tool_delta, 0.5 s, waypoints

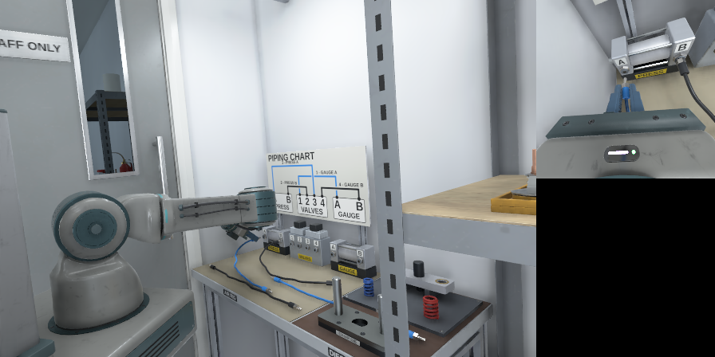R -84 324 1267, 55 61 57, 59 20 -78, 13. Base. Camera 389, -1 8 100, 100 8 0

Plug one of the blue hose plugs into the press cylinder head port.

R503500506501501500487 B500500500
